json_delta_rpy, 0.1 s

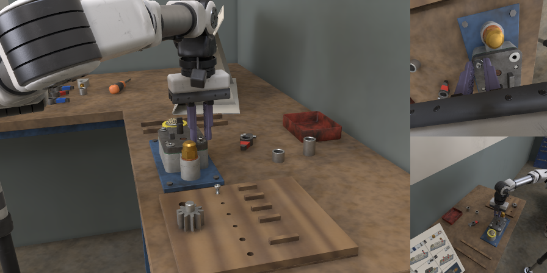R 572 -42 81, 0 0 -100, -100 -1 0, 18. Base. Camera 400 -822 383, 21 91 -36, 97 -24 -3

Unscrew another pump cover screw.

{"arm": {"position": {"x": 0.3, "y": 0.0, "z": 0.1}, "grip": 0.00}}
